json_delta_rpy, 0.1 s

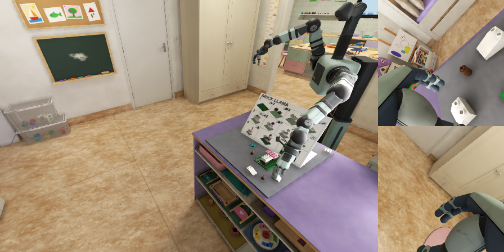R 523 -302 333, 0 0 -100, 50 -87 0, 47, tips 13 9 104, 20 69 105, 5 69 105, -8 34 55. L 438 730 56, 0 0 -100, -52 -85 0, 64, tips 13 -4 104, 20 -80 105, 5 -80 105, -8 -34 56. Base. Camera 702 1430 752, 22 -81 -55, -97 -24 -3

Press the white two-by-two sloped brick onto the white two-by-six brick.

{"right": {"grip": 0.59}, "left": {"position": {"x": 0.0, "y": 0.1, "z": -2.4}, "rotation": {"roll": -0.2, "pitch": 0.0, "yaw": 0.4}, "grip": 0.63, "thumb": {"thumb_x": -0.5, "thumb_y": -2.5, "thumb_z": 0.1}, "index": {"index_x": 0.0, "index_y": 3.3, "index_z": -0.1}, "middle": {"middle_x": 0.0, "middle_y": 2.2, "middle_z": 0.0}}}
